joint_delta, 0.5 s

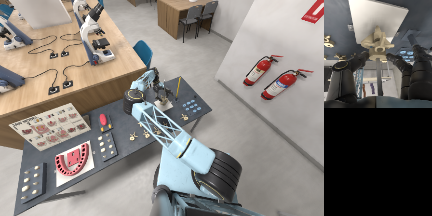R joints -62 86 -67 70 51 86 45, 686 307 127, -29 -42 -86, 73 -68 9, 46, tips 0 -36 176, 30 100 174, 0 33 178, -30 95 176. Torso joints 582. Camera 9 215 1000, 54 9 -84, 16 -99 0

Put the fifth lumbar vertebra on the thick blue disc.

R499499500502500499499505t500498500i500500500m500503500r500500500
